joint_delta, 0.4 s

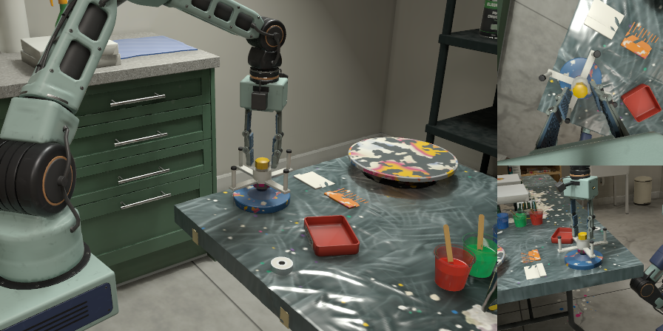R joints -32 41 -38 84 27 64 137, 584 70 113, 0 1 -100, 53 -85 0, 46. Torso joints 229. Camera -219 -735 592, 63 67 -40, 73 -68 1

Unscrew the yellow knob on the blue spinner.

R495502492501505501535460
